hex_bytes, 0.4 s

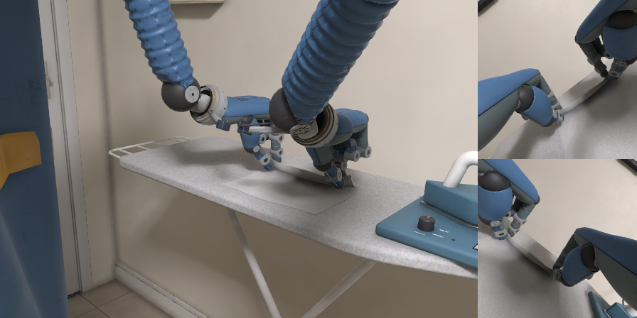R 228 327 983, 31 89 33, 50 -45 74, 0, tips 26 61 198, 30 86 201, 11 72 101, -18 68 90. L 85 329 1119, 31 89 33, -70 45 -55, 0, tips 27 -60 199, 31 -84 201, 11 -72 101, -18 -69 90. Camera 1246, 0 29 96, 100 -1 0

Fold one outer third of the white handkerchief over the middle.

7F67F27F7800800800FFF8008008008008008008008008008008008008007FF800800800800FFF800800800800800800800800800800800800
